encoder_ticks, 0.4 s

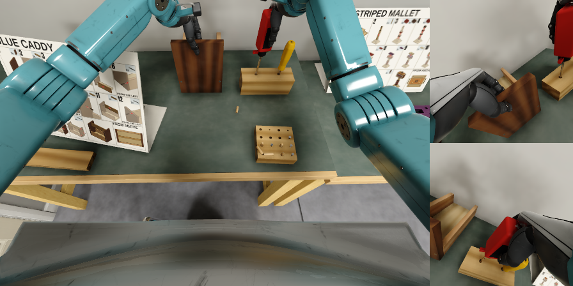R joints 63 10 -26 71 21 -81 35, 677 -154 1014, 5 21 -98, 99 -16 1, 33, tips -3 24 121, 22 69 125, 6 75 126. L joints 73 12 -54 63 46 -66 38, 665 55 989, -4 -26 -97, -99 11 1, 11, tips 16 -29 125, 21 -55 124, 5 -55 124. Torso joints 327. Base. Head 0 62. Camera 125 0 1364, 47 0 -88, 0 -100 0
2768,2164,1749,2850,2282,1122,2448,33,-3,24,121,22,69,125,6,75,126,2878,2190,1434,2761,2570,1296,2483,11,16,-29,125,21,-55,124,5,-55,124,327,0,0,2048,2048,2755

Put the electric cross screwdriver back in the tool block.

2749,2162,1746,2836,2275,1154,2445,18,8,53,113,21,51,119,6,62,123,2878,2190,1435,2755,2573,1301,2474,0,18,-76,100,18,-24,103,5,-47,119,328,0,0,2048,2049,2754
